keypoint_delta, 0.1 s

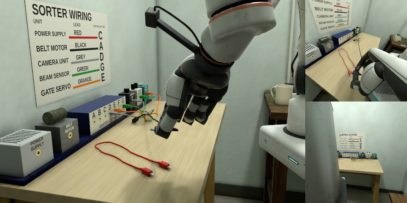R 12 187 570, -42 91 5, 13 0 99, 0, tips 25 51 154, 26 80 157, 9 64 89, -15 62 79, -32 60 72. Base. Camera 303, -1 20 98, 100 3 0

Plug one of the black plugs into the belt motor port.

R501499495500499494501500503t502509496i501491495m500500500r501500499l500500499 B500500500
